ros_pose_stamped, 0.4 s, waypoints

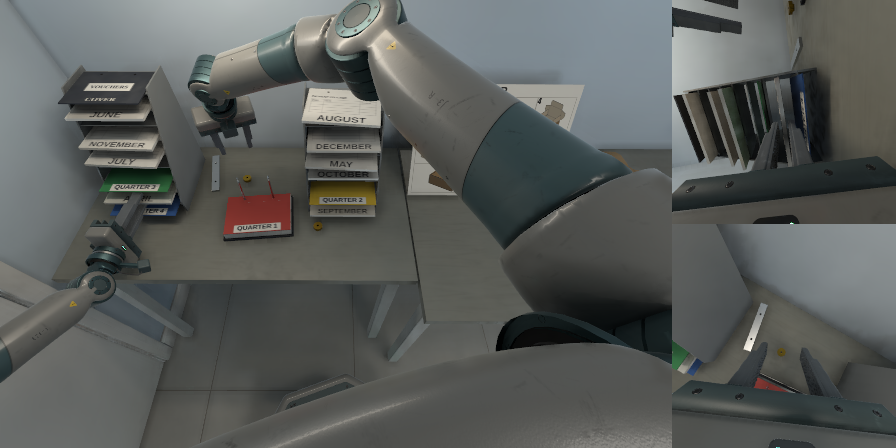R 817 34 142, 37 2 -93, 6 -100 1, 61. L 767 313 73, 95 -31 -9, -8 3 -100, 18. Base. Camera 124 -20 714, 53 -18 -83, -31 -95 0
right_pose: {position: {x: 0.8173, y: 0.0344, z: 0.1423}, orientation: {x: -0.981, y: -0.032, z: -0.191, w: 0.003}}
right_gripper: {position: 0.0608}
left_pose: {position: {x: 0.7668, y: 0.3134, z: 0.0733}, orientation: {x: -0.433, y: 0.596, z: -0.547, w: 0.397}}
left_gripper: {position: 0.0175}
base: {forward: 0.0000, left: 0.0000, turn_left: 0.000}

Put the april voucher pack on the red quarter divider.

right_pose: {position: {x: 0.8168, y: 0.0342, z: 0.1419}, orientation: {x: -0.981, y: -0.039, z: -0.189, w: 0.008}}
left_pose: {position: {x: 0.7667, y: 0.3132, z: 0.0734}, orientation: {x: -0.434, y: 0.597, z: -0.545, w: 0.398}}
left_gripper: {position: 0.0044}
base: {forward: -0.0001, left: -0.0001, turn_left: 0.000}
